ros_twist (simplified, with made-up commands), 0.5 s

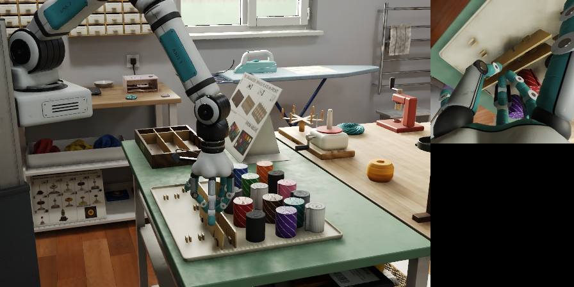R 314 -465 876, 0 1 -100, 94 -33 -1, 12, tips 0 -14 147, 112 -37 129, 8 11 147, -8 11 147, -113 -37 129. Base. Camera -382 -1441 1396, 56 78 -28, 81 -59 -1

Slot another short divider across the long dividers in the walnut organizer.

twist: {linear: {x: 0.000, y: 0.003, z: 0.000}, angular: {x: 0.00, y: 0.00, z: 0.00}}
gripper: {position: 0.012}
thumb: {thumb_x: 0.000, thumb_y: 0.000, thumb_z: 0.000}
index: {index_x: 0.000, index_y: 0.000, index_z: 0.000}
middle: {middle_x: 0.000, middle_y: 0.000, middle_z: 0.000}
ring: {ring_x: 0.000, ring_y: 0.000, ring_z: 0.000}
little: {little_x: 0.000, little_y: 0.000, little_z: 0.000}
cmd_vel: {linear: {x: 0.000, y: 0.000}, angular: {z: 0.000}}
